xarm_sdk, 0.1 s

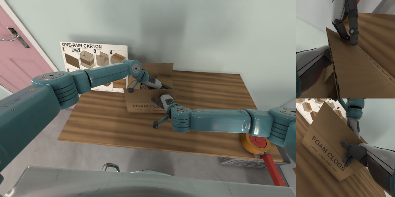R 445 -51 925, 24 5 -97, 95 19 25, 0, tips 68 88 87, 22 59 116, 6 55 122. L 545 5 918, 18 2 -98, -3 100 1, 43, tips 60 -92 87, 34 -143 97, 6 -157 98. Base. Head 4 54. Camera 109 5 1462, 59 4 -81, 7 -100 0
right.set_servo_cartesian([445.1, -50.5, 925.0, 165.8, 0.0, 101.0])
right.set_gripper_position(0)
right.move_thumb(68.3, 88.1, 86.6)
right.move_index(22.3, 59.2, 116.0)
right.move_middle(5.6, 54.7, 121.7)
left.set_servo_cartesian([544.6, 5.4, 917.6, 179.1, 10.4, -178.4])
left.set_gripper_position(383)
left.move_thumb(59.9, -91.9, 86.7)
left.move_index(33.6, -143.3, 96.9)
left.move_middle(5.6, -157.2, 97.6)
base.move(0.0, 0.0, 0.0)
head.move(4.0, 54.0)

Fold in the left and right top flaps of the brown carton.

right.set_servo_cartesian([449.8, -53.7, 921.4, 167.6, 0.0, 100.5])
right.move_thumb(67.8, 88.6, 86.6)
right.move_middle(5.5, 61.7, 123.5)
left.set_servo_cartesian([533.4, 7.2, 966.5, 178.1, 9.7, -174.8])
left.set_gripper_position(481)
left.move_thumb(84.6, -80.3, 80.7)
left.move_index(34.0, -145.8, 93.0)
left.move_middle(5.6, -157.3, 97.7)
head.move(3.9, 54.0)
